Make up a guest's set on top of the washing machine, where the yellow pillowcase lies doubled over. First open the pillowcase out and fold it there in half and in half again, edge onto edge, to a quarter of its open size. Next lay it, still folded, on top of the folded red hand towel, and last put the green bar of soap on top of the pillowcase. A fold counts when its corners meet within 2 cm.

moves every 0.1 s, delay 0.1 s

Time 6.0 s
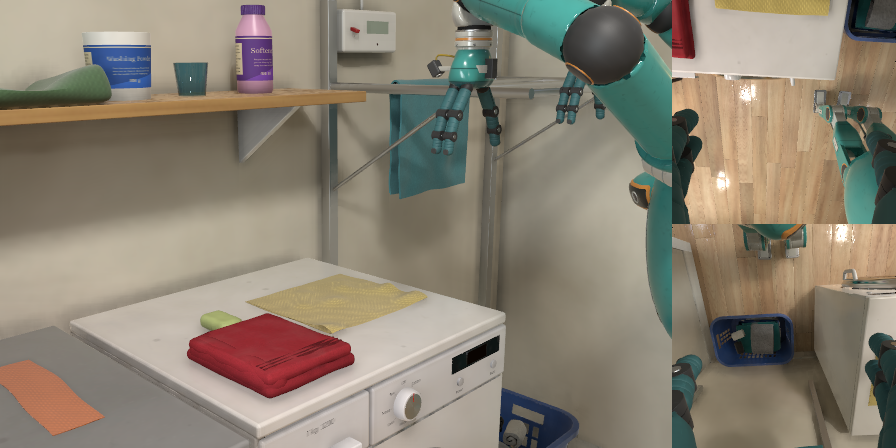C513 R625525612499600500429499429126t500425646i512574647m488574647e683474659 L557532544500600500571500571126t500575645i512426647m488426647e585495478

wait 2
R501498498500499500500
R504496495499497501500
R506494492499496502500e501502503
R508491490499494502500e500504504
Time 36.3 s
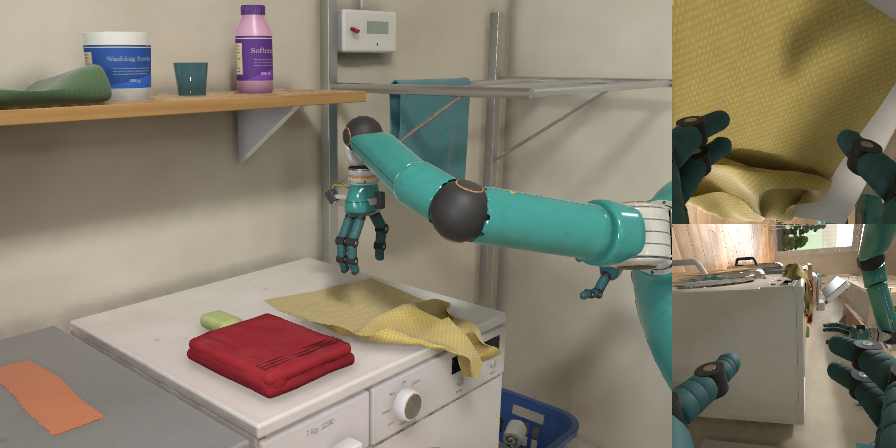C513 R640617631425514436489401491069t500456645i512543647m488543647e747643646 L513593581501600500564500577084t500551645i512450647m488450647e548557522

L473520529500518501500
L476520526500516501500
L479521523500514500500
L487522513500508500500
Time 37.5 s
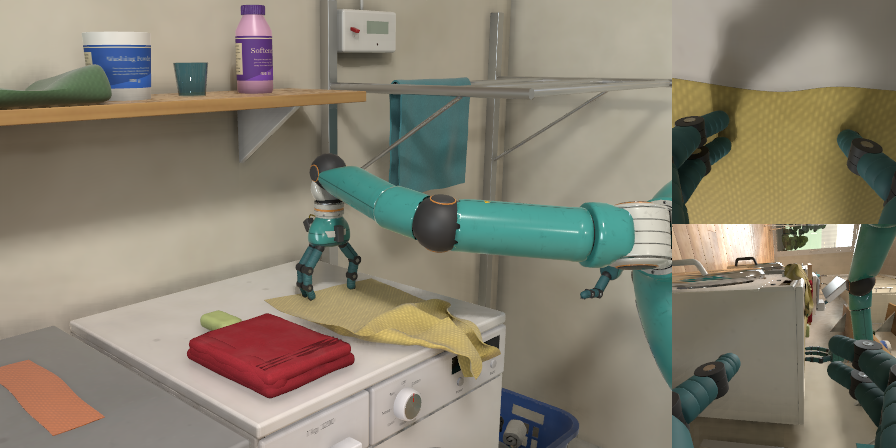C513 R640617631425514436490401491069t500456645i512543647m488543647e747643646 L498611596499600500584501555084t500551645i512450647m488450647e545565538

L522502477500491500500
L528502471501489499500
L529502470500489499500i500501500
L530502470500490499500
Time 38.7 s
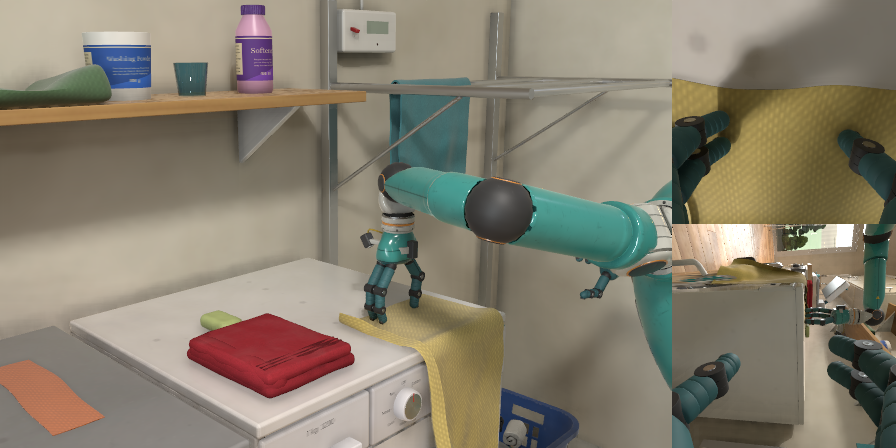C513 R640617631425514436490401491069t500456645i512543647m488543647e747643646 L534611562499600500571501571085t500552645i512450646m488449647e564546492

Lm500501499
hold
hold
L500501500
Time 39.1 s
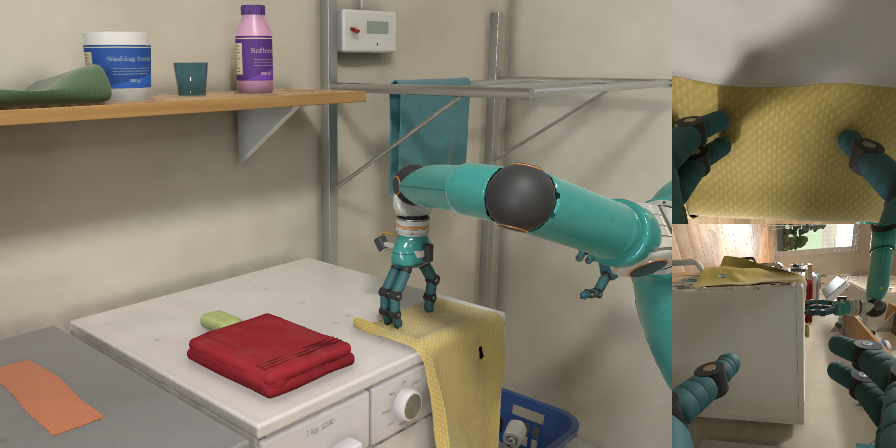C513 R640617632425514436489401491069t500456645i512543647m488543647e747643646 L537611559500600500571500571084t500552645i512450646m488450646e565545491

Li500500501m500499501
hold
hold
hold
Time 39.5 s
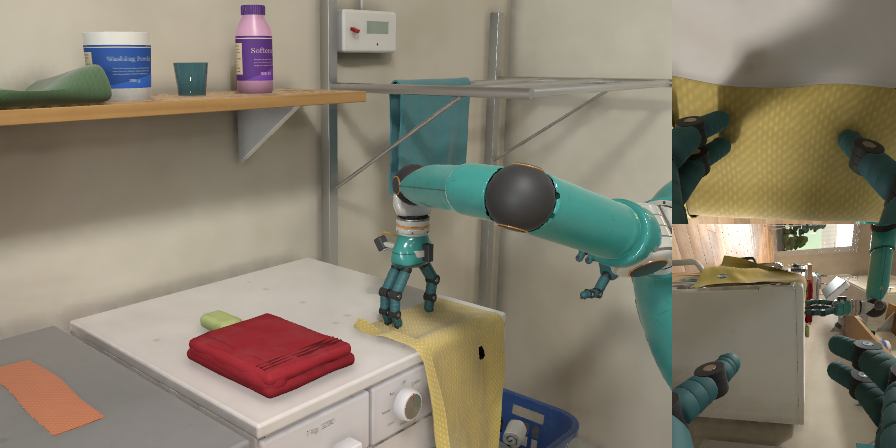C513 R640617632425514436490401491069t500456645i512543647m488543647e747643646 L537611559500600500571500571085t500552645i512450647m488449647e565545491

hold
L488502512
L476502525
L470502531
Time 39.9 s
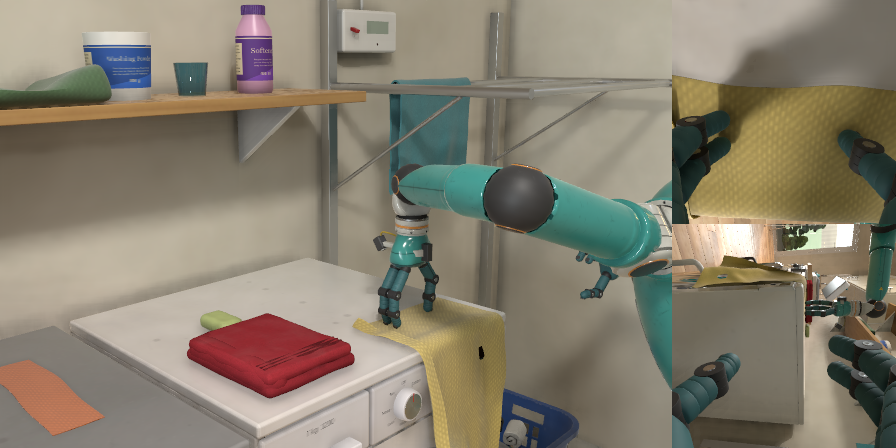C513 R640617631424514436490401491069t500456645i512543647m488543647e747643646 L533611563500600500571500571085t500552645i512450647m488449647e560550496

L470502531e476523533
L471502531
L471502532
L471502531i500501500
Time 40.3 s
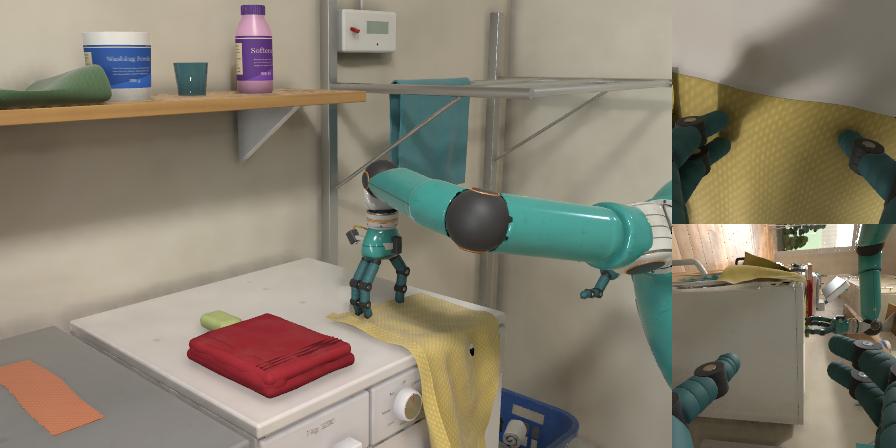C513 R640617631424514436489401491069t500456645i512543647m488543647e747642646 L521611575500600500571500571085t500552645i512449647m488449647e551559510

L471502531
L471503531500500500500
L471503531
L471503531i500501500
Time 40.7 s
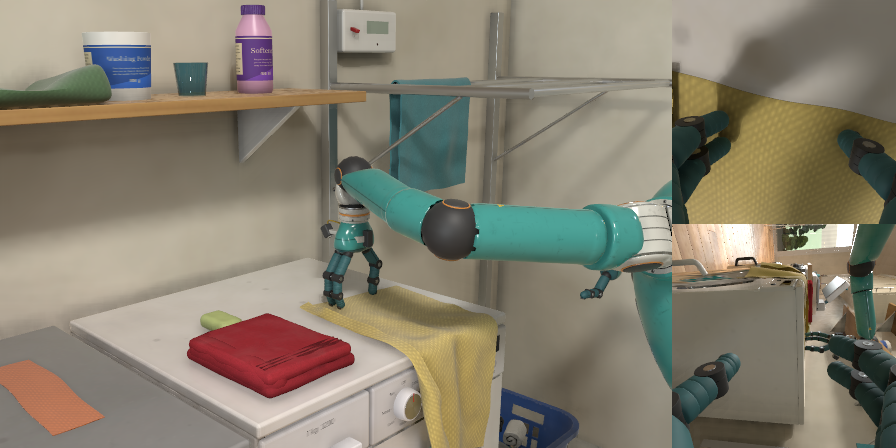C513 R640617631424514436489401491069t500456645i512543647m488543647e747642646 L508611588500600499570501571085t500552645i512449646m488449647e546565528

L471503531
L473503529
L476503527502500502500
L480503523504500506500
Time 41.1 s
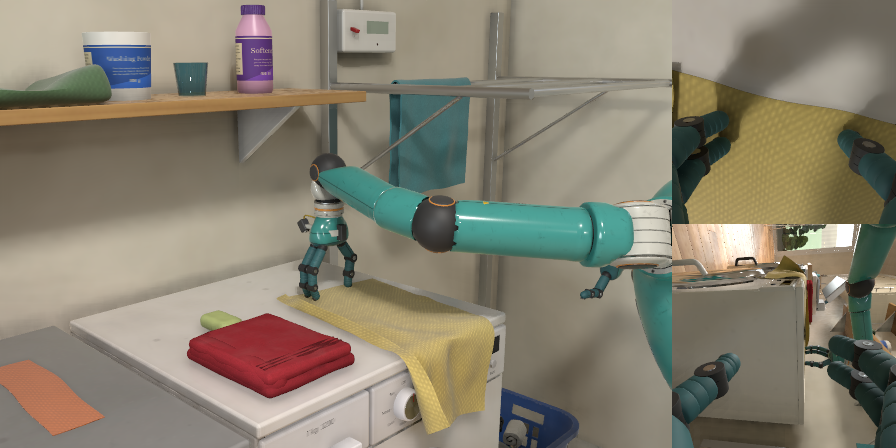C513 R640617631424514436489401491069t500456645i512543647m488543647e747642646 L496611600499600500570501571085t500552645i512449646m488449647e546566548

L482503519506501508500m500501499
L483502517508501509500m500502500
L483502517509500510500
L483503516508500510500i500499500
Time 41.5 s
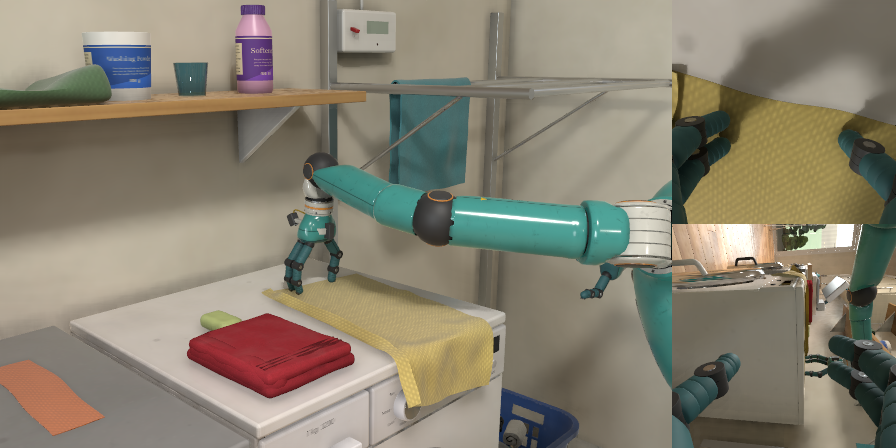C513 R640617631425514436490401491069t500456645i512543647m488543647e747642646 L488610608488599509571502571085t500552645i512450646m488450646e546566550

L483503516507500510500
L483503517507500510500
L484504516507500509500
L490504510504500506500t500498501
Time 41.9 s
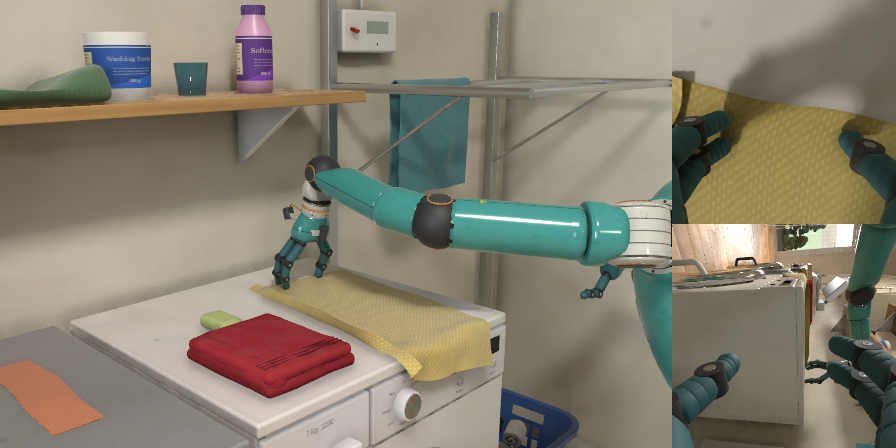C513 R640617631425514436490401491069t500456645i512543647m488543647e747642646 L481610615475595520571504571085t500552645i512450646m488450646e546567550

L496504504501500503500
hold
Lm500499500
hold
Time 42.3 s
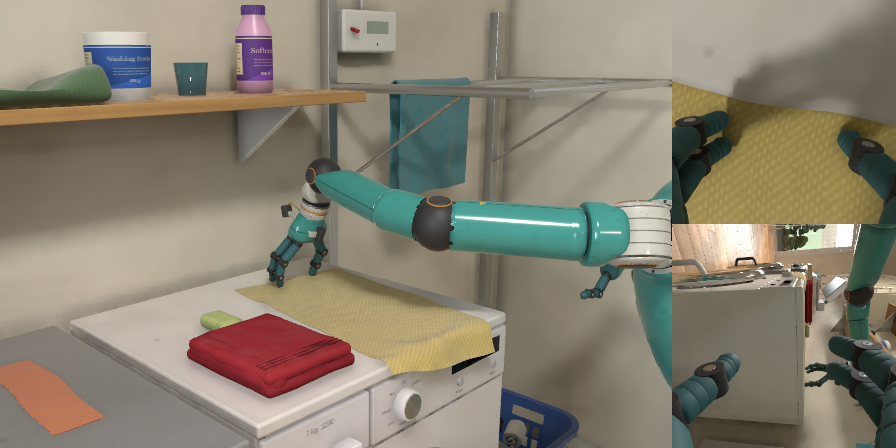C513 R640617631425514436490401491069t500456645i512543647m488543647e747642646 L480610617472593523571504570085t500552646i512450646m488450646e546568550

hold
hold
Lt500499500
hold
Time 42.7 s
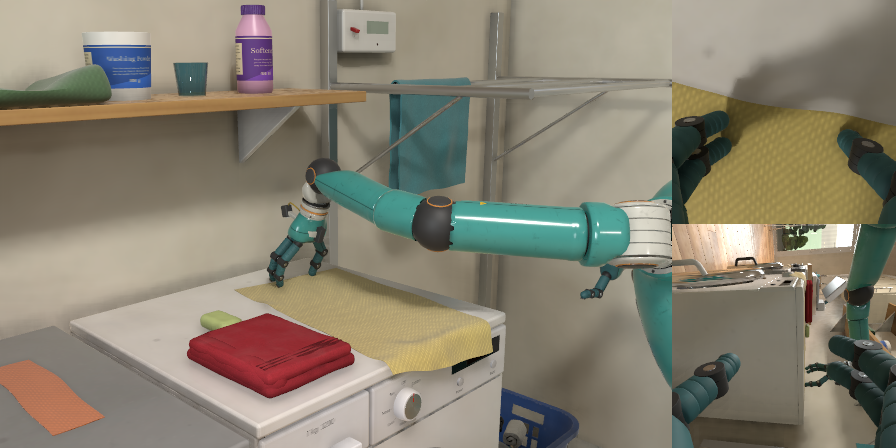C513 R640617631425514436490401491069t500456645i512543647m488543647e747642646 L480610617472593523571504570085t500551646i512450646m488450646e546568550

hold
hold
L497504501500496502500
L496504501500492502500
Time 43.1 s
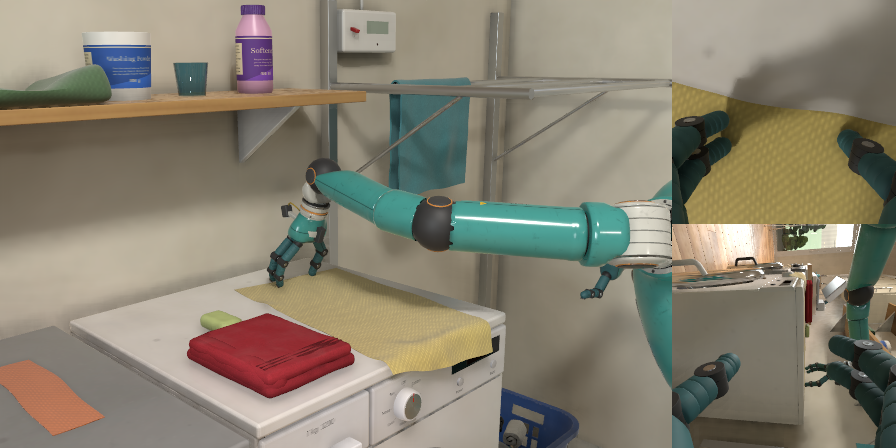C513 R640617631425514436490401491069t500456645i512543647m488543647e747642646 L479610617472593523570504571085t500552646i512450646m488450646e546568550

L496503501500490502500
L496503502499489501500
hold
L498503501499497501500
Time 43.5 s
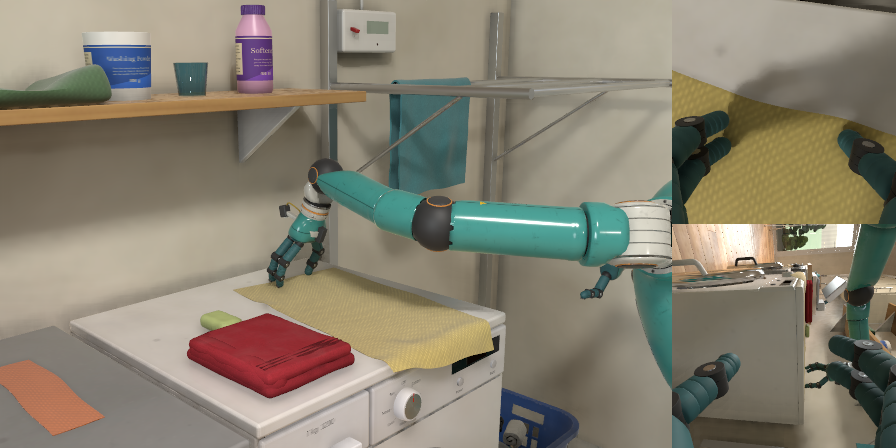C513 R640617631425514436490401491069t500456645i512543647m488543647e747642646 L478610617468593519560504580085t500552645i512450646m488450646e546568551

hold
L499504500
hold
hold
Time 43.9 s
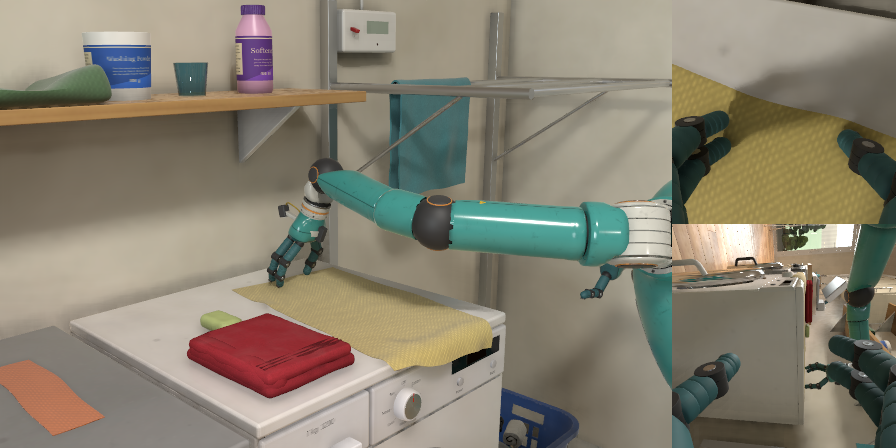C513 R640617631425514436490401491069t500456645i512543647m488543647e747642646 L478610618467592519560504580085t500551645i512450646m488450646e546568551

hold
hold
hold
hold
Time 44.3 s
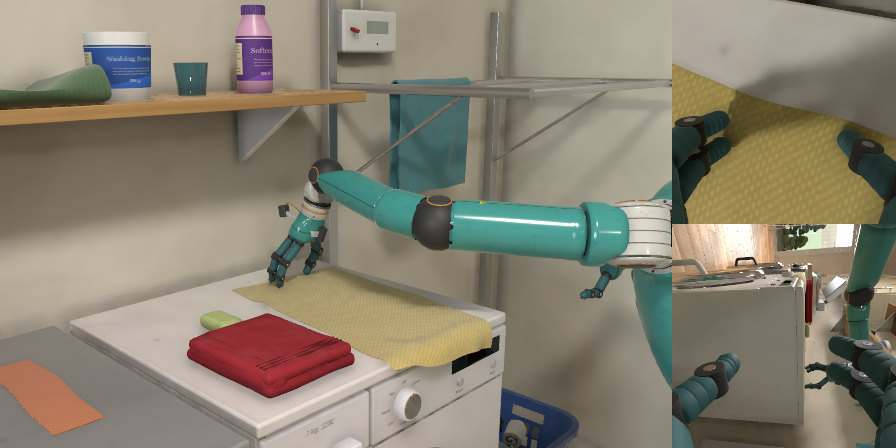C513 R640617631425514436490401491069t500456645i512543647m488543647e747642646 L478610618467592519560504580085t500551645i512450646m488450646e546568551

hold
R489500491499501500500i500499500m500499500 L502490496
R479500481499502501500t500501500 L506478492499499500500
R475499477499502501500t500504500i500497500m500497500 L510475488500496499500
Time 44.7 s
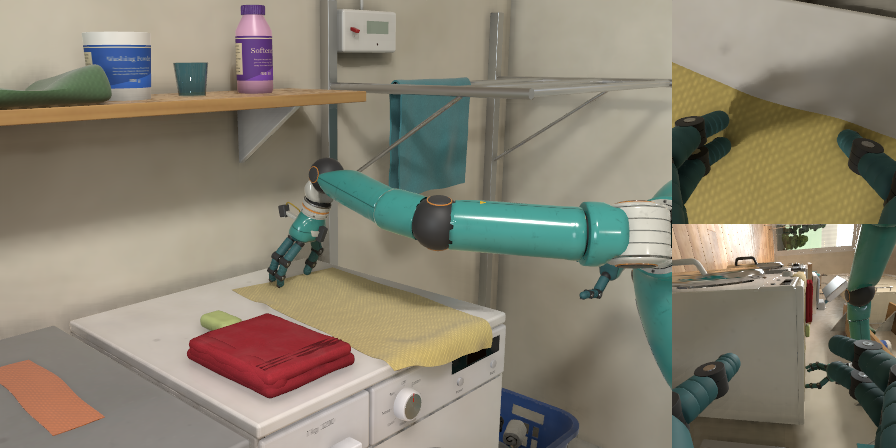C513 R637617629424513437490401492069t500456645i512542647m488542647e744644645 L479607616467593519559505580084t500551646i512450646m488450646e546566549

R476499478499502501500t500502500i500498500m500498500 L513482484500491498500t500501500
R476499478499502501500t500505500i500496500m500496500 L515490480500487496500
R476499478499502501500t500501500i500499500m500499500 L516497478500484495500
R477499478499502501500 L517499476500483494500
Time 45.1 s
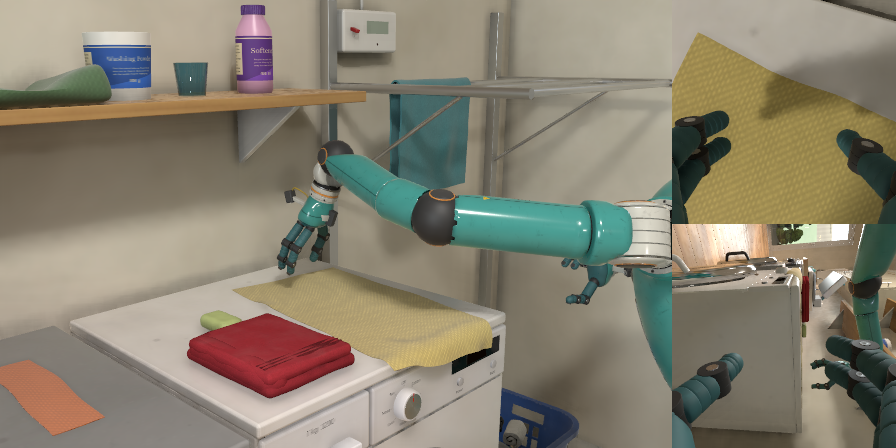C513 R626617619422511438491401493062t500460646i512539647m488539647e734648642 L485600609468594514547502588085t500551646i512450646m488450646e545563540

R477500478499502501500i500499500m500499500e476511484 L517499476501482494500
R477500479499502501500e477510482 L517499477501482494500
R478500479499502501500t500501500e479508482 L517500477500483494500
R480500479499502501500 L518499476500483494500
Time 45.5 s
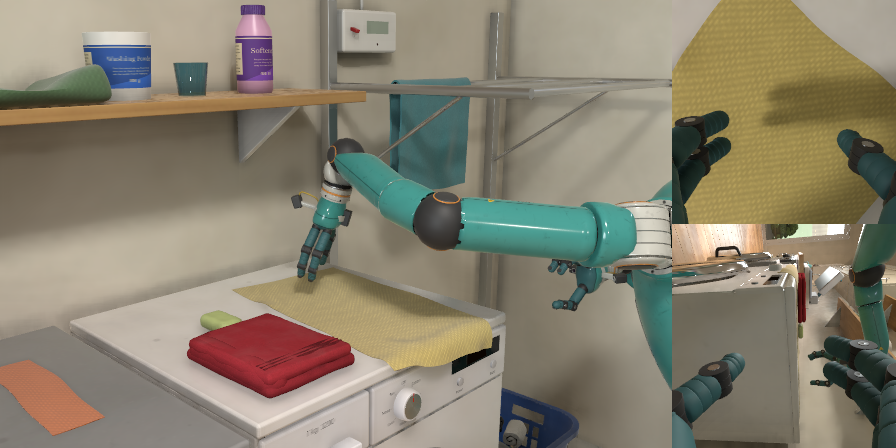C513 R616617609420508441493400495062t500460645i512539647m488539647e724652634 L493600599474596508522498598085t500551646i512450646m488450646e545562531

R481500479499502501500 L518500476501482494500
R482499478 L517499476501482494500
R483500478 L517500476500482494500
R484500477e483502481 L517499476500483494500e505491479
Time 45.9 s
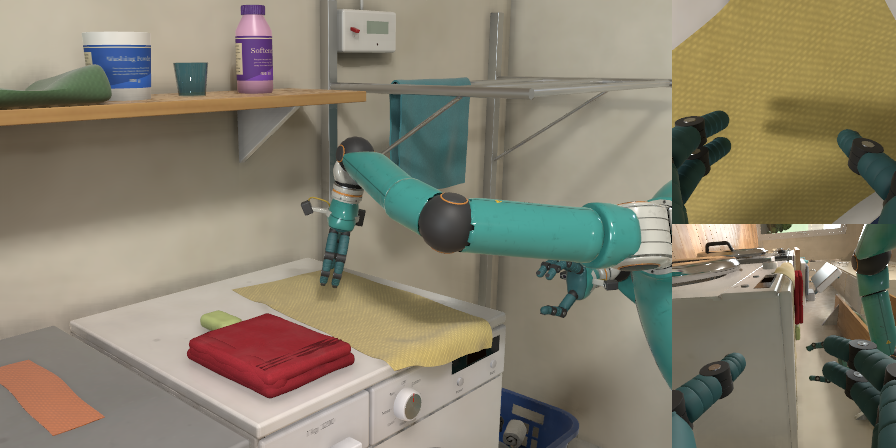C513 R608616599419507442494400497061t500461645i512539647m488539647e717654627 L501600588480598503495496600085t500551646i512450646m488450646e547561522

R484500476e484502479 L517500476501483494500
R485500476e485501480 L517499476501482494500
R486500477 L517500476500482494500
R487501478 L517499476500483495500
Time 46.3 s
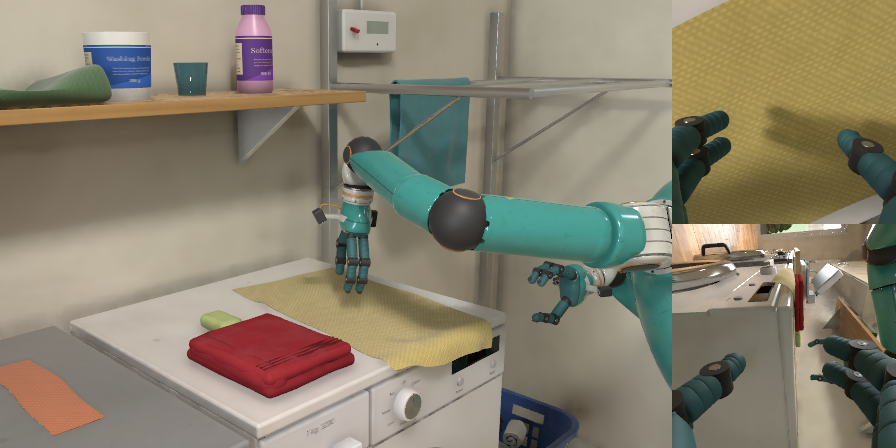C513 R602617589419507442494400497061t500461645i512539647m488539647e710655619 L509600578488599500468496595085t500551646i512450646m488450646e550557512

R487500478 L517499476501483495500
R487500478 L517501476501482494500
R487500478 L516504477501483494500
R487501478 L514508480500488496500
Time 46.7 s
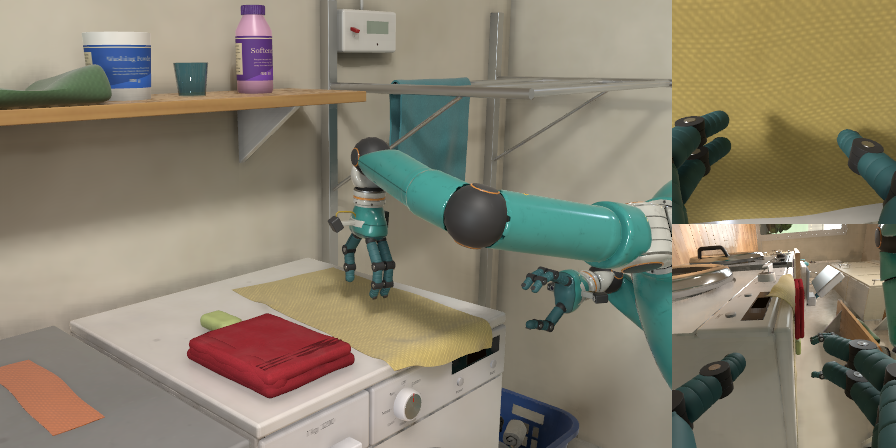C513 R596617579419507442494400497061t500461645i512539647m488539647e705654612 L517601567496600500444498583085t500551646i512450646m488450646e555553502

R488501479e491497481 L512512484500494497500
R493500487e495498486 L510517488500498498500
Re498499495 L508520491
R500500500 L505517495
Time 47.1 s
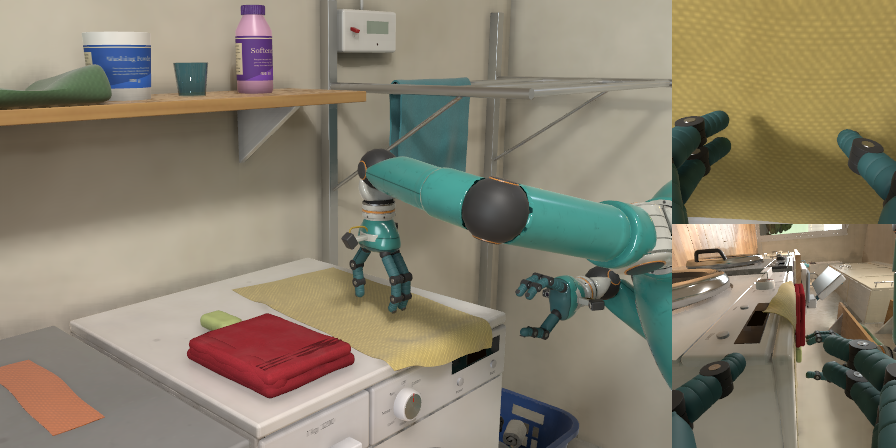C513 R592617572419507442494400496061t500461645i512539647m488539647e703653607 L522607561500600500437500578085t500551646i512450646m488450646e560550496

L502513498
L500507499
hold
hold
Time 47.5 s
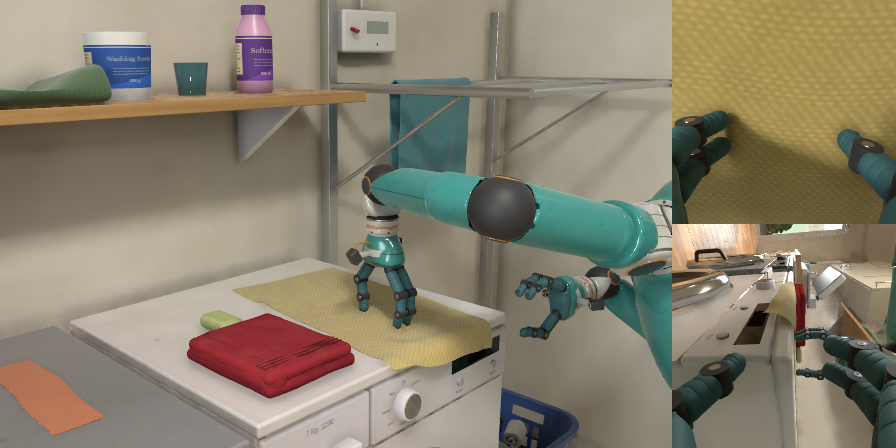C513 R592617572419507442494400496061t500461645i512539647m488539647e702653607 L523611560500600500437500578085t500552646i512450646m488450646e560550496

L500503500500499500500
L500504500
hold
hold
hold
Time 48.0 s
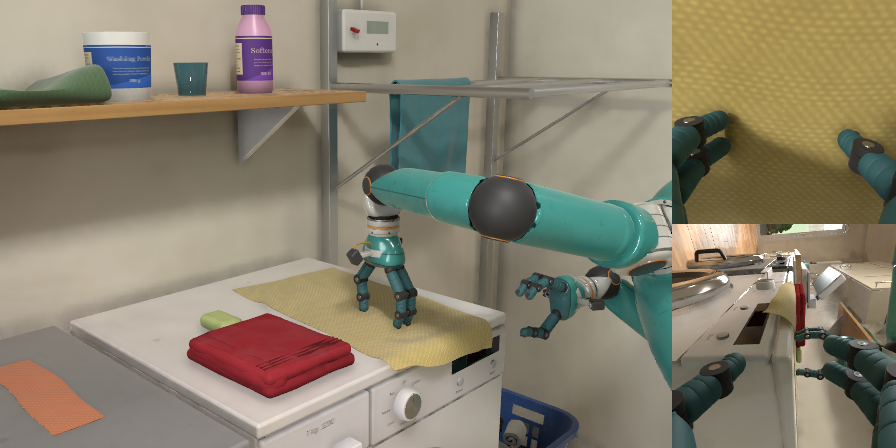C513 R592617572419507442494400496061t500461645i512539647m488539647e703653607 L523611560500600500437500577085t500552646i512449647m488449647e560550495

L499503500
Li500501501m500501501
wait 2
Li500501500
L501503500m500501500
L504503502500498500500
L509503505500497500500
L511503506500496500500t500499500
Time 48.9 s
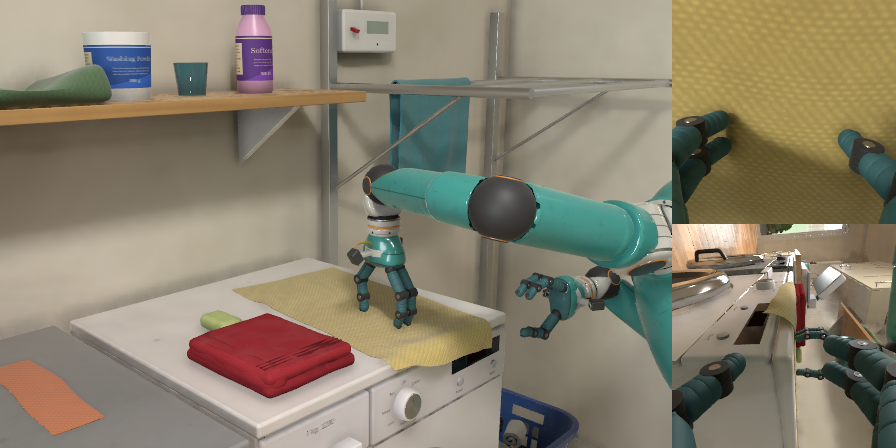C513 R592617572419507442494400496061t500461645i512539647m488539647e703653607 L524611561500600500435500576085t500552646i512450647m488450647e560550496

L512503506500495500500
L512503506500495500500
L511503506500496500500
L507503504i500499500
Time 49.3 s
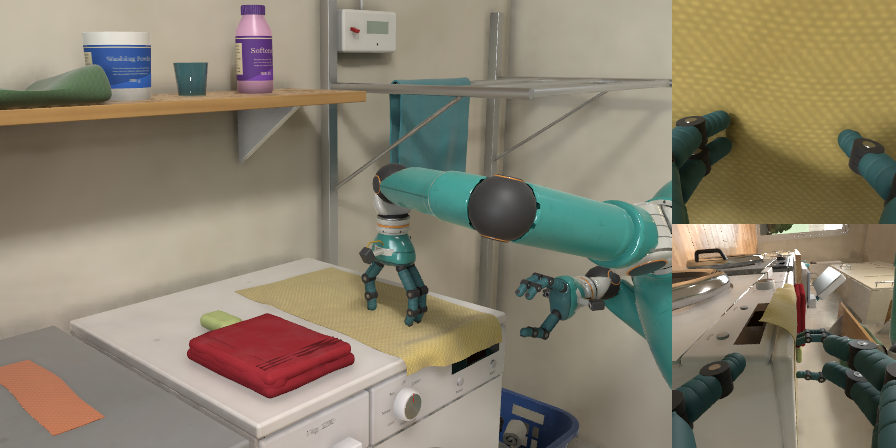C513 R592617572419507442494400496061t500461645i512539647m488539647e702653607 L529611563500600499430500572084t500552645i512450647m488450647e560550496

L503503502t500499500
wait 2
Lm500499500
hold
L500503501500499500500
L497503504500498500500
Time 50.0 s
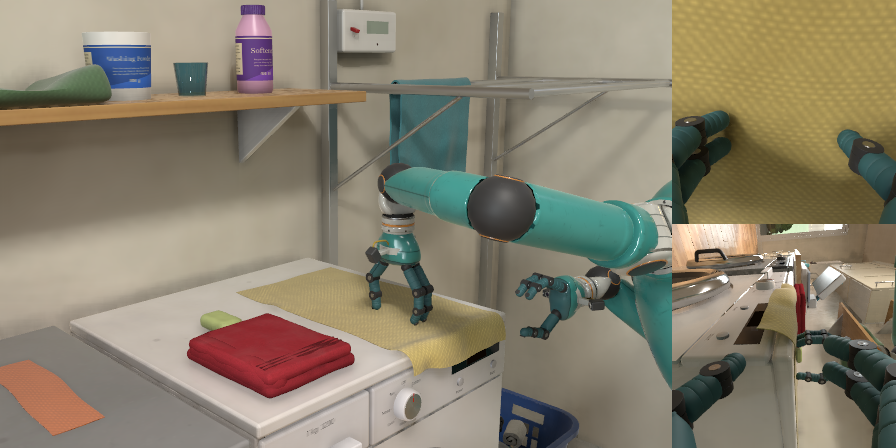C513 R592617572419507442494400496061t500461645i512539647m488539647e702653607 L531611564500600500429500571085t500551645i512450647m488450646e560550496

L495503506500497500500
L496503505
L498501502m500502500
L499492500t500501500i500501500
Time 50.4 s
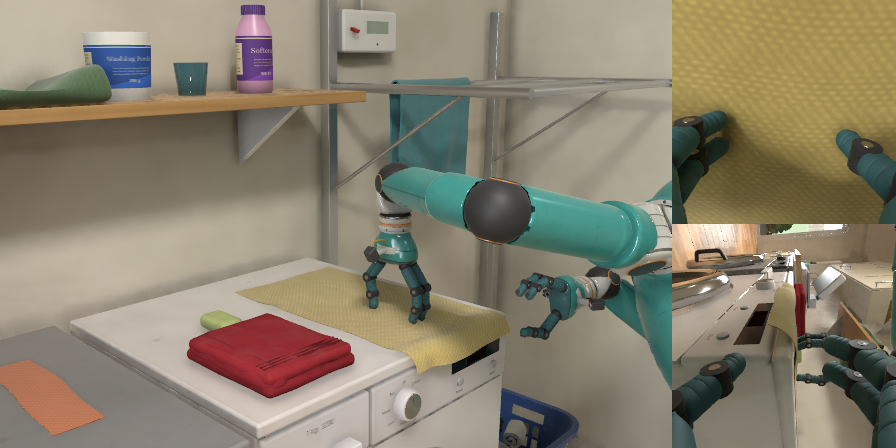C513 R592617572419507442494400496061t500461645i512539647m488539647e703653607 L529611565500600500427500569085t500550645i512449647m488448646e559551497

L499482498t500496500i500505500m500506500
L500473494500501499500i500505500m500506500
L500469489498502498500t500492500i500509500m500506500
L499466486497502497500t500492500i500505500m500505500
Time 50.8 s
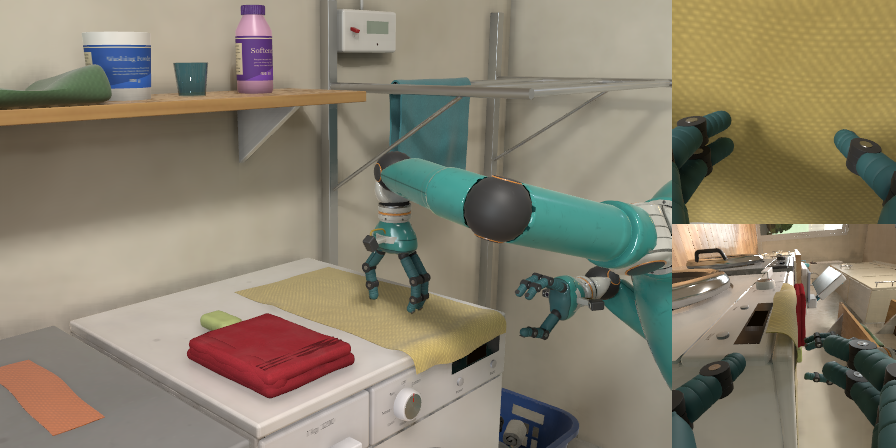C513 R592617572419507442494400497061t500461645i512539647m488539647e702653607 L529602563501600499428501569076t500547645i512453647m488454646e560549496

L499468486498501497500i500505500m500505500
L500480491499501498500t500501500i500504500m500505500
Lt500498500i500503500m500503500
Lt500489499i500508500m500508500
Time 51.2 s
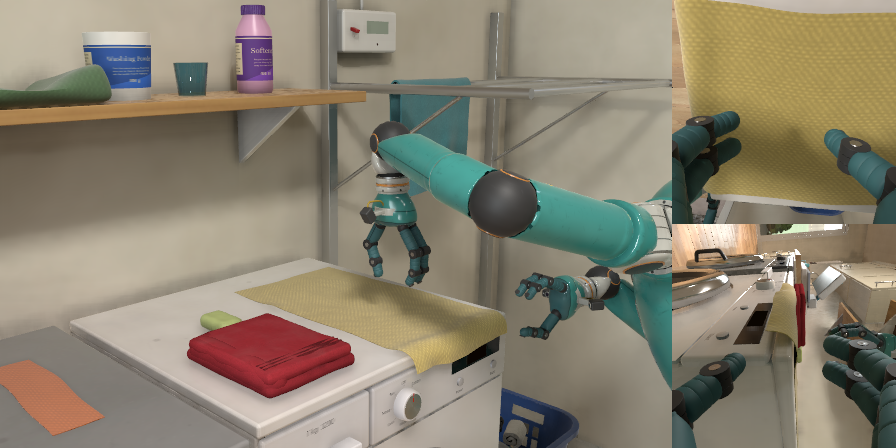C513 R592617572419507442494400496061t500461645i512539647m488539647e702653607 L529592558504600497429505571065t500542645i512459647m488459646e560548496

Lt500496500i500503500m500503500
L500500500t500502500i500499500m500499500
Li500498500m500497500
L500500501m500498500
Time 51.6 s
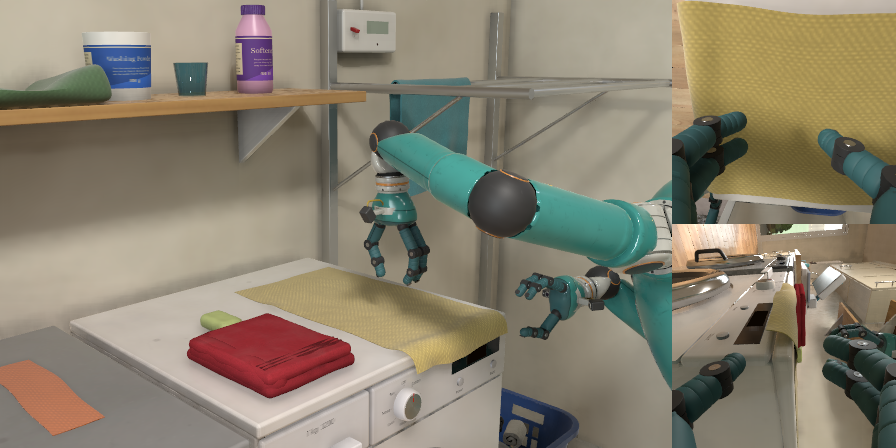C513 R592617572419507442494400496061t500461645i512539647m488539647e702653607 L529592559504600496429505571059t500538645i512462647m488462646e560548496

L501501504501501500500
L502502507501502500500
L504503509502503499500
L505504512502504498500
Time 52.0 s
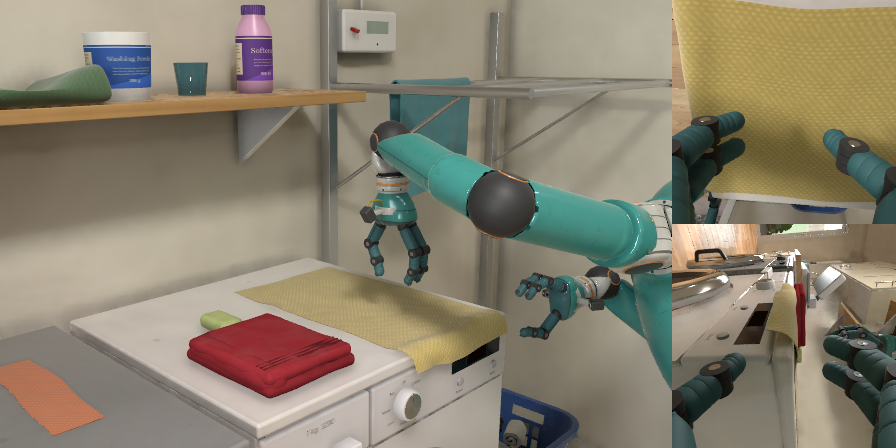C513 R592617572419507442494400496061t500461645i512539647m488539647e702653607 L529592561504600497431505572061t500540645i512462647m488461646e560549497

L506505515503505498500
L508506518504505498500
L510507520505506498500e494509506
L511508521506506497500e493513507
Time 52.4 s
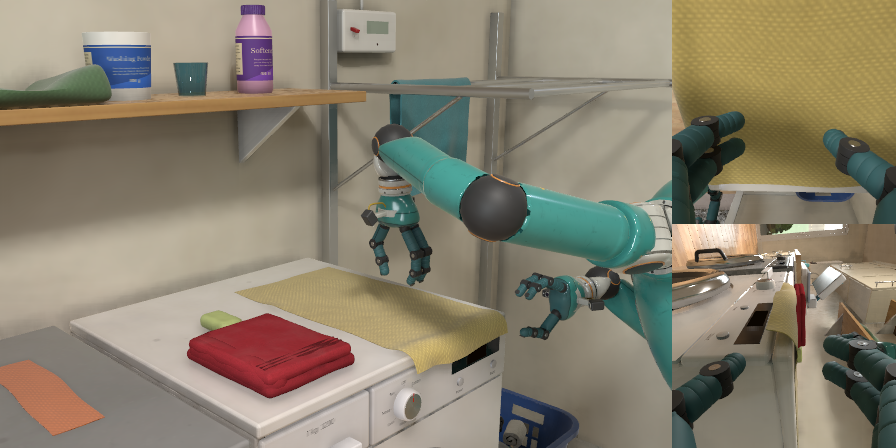C513 R592617572419507442494400496061t500461645i512539647m488539647e702653607 L533595568507600502436503577061t500540645i512462647m488461646e557551500

L513509522507507496500e493514507
L515509524508507495500e493514508
L516509524509507494500e493519507
L517509523510507493500e494522505
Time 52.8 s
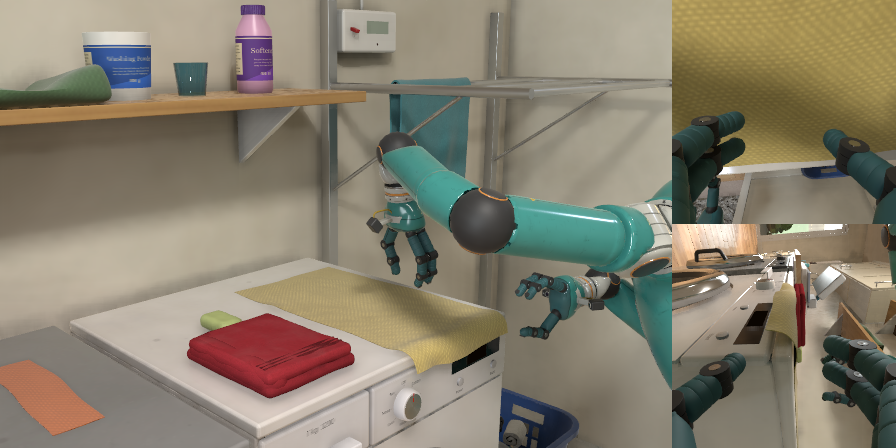C513 R592617572419507442494400497061t500461645i512539647m488539647e703653607 L539598578514598512445498583061t500540645i512462647m488461646e554559503

L519509522511506493500e495523504
L520507521512505492500e496525502
L519506519513504491500e499528499
L518505516514503491500e500531498
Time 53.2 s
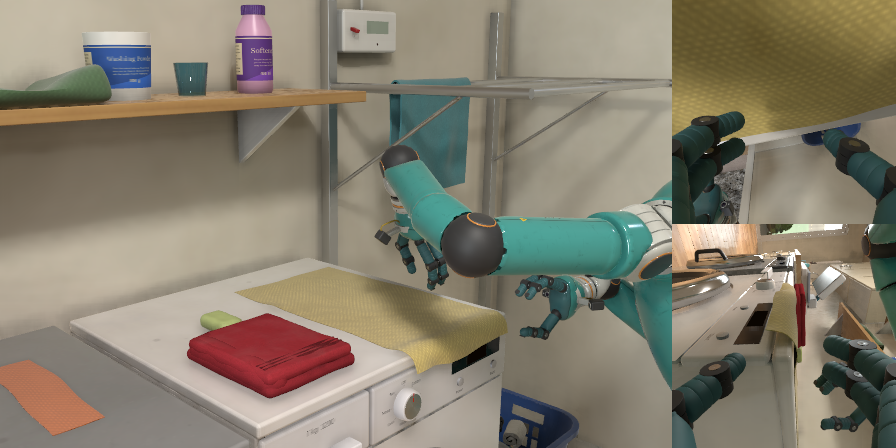C513 R592617572419507442494400496061t500461645i512539647m488539647e702653607 L547601588526593526452489587061t500540645i512462647m488461646e552570504

L516502513515502491500e503530494
L514500509515500490500e505532493
L510499505516498490500e509535488
L506497500517496490500e512534486
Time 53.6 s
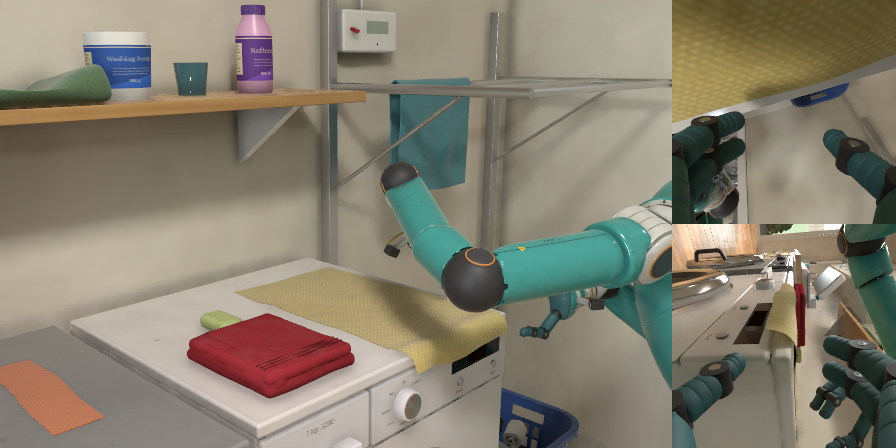C513 R592617572419507442494400497061t500461645i512539647m488539647e702653607 L554602594538580546451476584061t500540645i512462647m488461646e555584500

L502494494517495491500e516533482
L500494490517494492500e520532478
L501495487518495494500e523528476
L506497487521499496500e526525474
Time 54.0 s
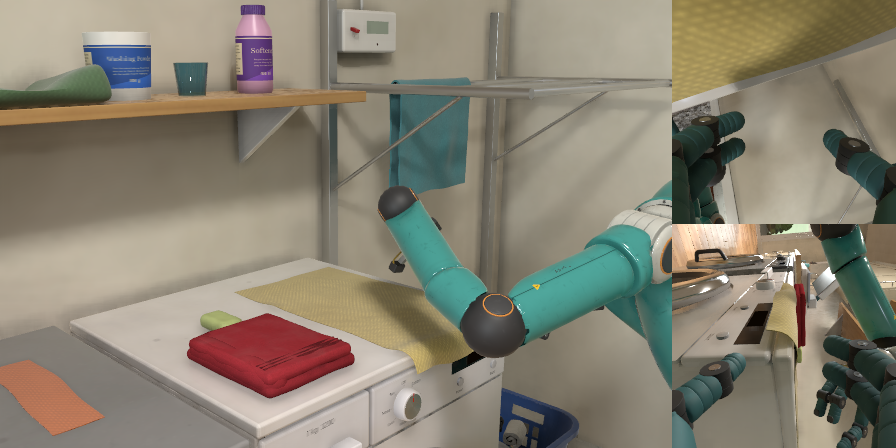C513 R592617572419507442494400497061t500461645i512539647m488539647e703653607 L555598592542560568441462571061t500540645i512462647m488461646e563597491

L512497488525504500500e528520472
L516497489527505504500e528513473
L515497490527503506500e529510473
L512495489526500507500e529506475
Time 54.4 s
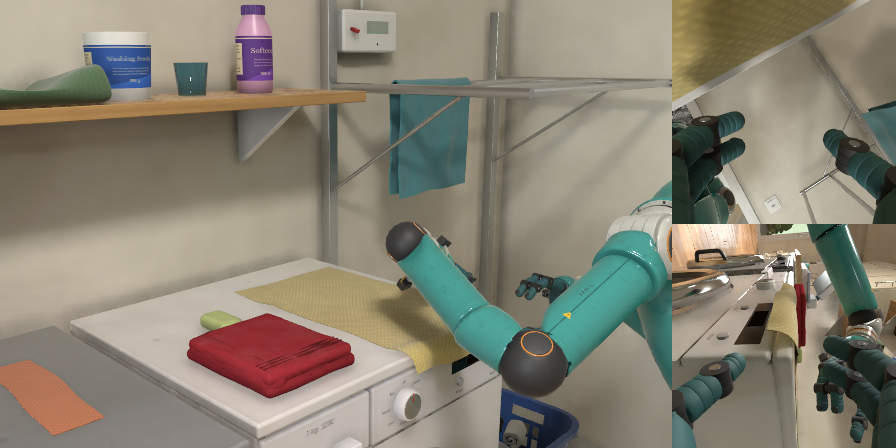C513 R592617572419507442494400496061t500461645i512539647m488539647e702653607 L561596587545533583445437555061t500540645i512462647m488461646e576604479

L507494487524497507500e530503475
L500495483521492508500e533501474
L492498476517487509500e538501473
L485502468513483509500e543500473
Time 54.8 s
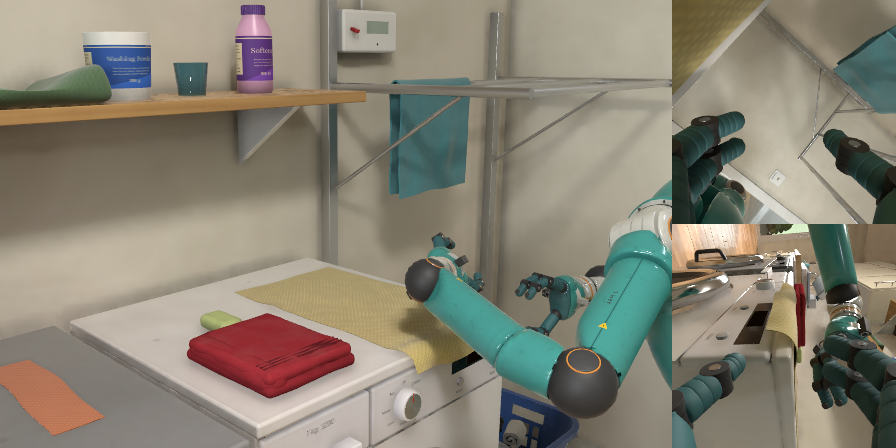C513 R592617572419507442494400497061t500461645i512539647m488539647e703653607 L562594581534509593451417526061t500540645i512462647m488461646e591605468

L480504460508481509500e547498474
L479505453503480509500e549496477
L480505449500479508500e549492480
L482505448497480508500e547489483
